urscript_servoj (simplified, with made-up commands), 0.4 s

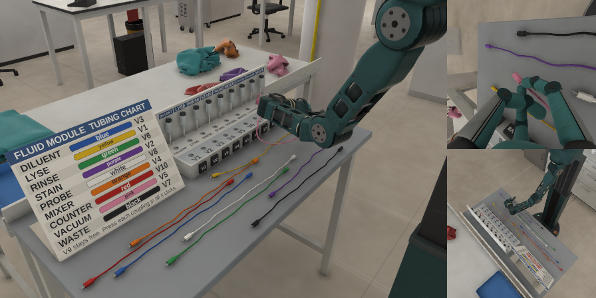R joints 13 19 69 -76 -95 -84, 419 -277 951, -16 -57 -80, 30 75 -59, 15, tips 0 29 106, 8 4 151, -8 4 151. Torso joints 815. Base. Camera -168 782 1625, 59 -60 -54, -72 -69 0
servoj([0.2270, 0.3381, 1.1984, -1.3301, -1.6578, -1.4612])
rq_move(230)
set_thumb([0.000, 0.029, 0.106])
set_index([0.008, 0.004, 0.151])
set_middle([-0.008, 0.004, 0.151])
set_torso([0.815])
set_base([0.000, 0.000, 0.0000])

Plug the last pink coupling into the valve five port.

servoj([0.2397, 0.3905, 1.3652, -1.1405, -1.7745, -1.4562])
rq_move(255)
set_index([-0.005, -0.002, 0.143])
set_middle([0.005, -0.002, 0.143])
set_base([0.000, 0.000, 0.0001])
